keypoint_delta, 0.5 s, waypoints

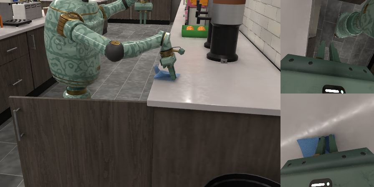R 182 479 1403, 30 95 -4, -33 6 -94, 12. L 19 259 1860, -4 96 -29, -99 1 15, 14. Camera 1366, 0 38 93, 100 -1 0

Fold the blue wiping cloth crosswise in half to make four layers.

R504502511507499521492502478 L500500500
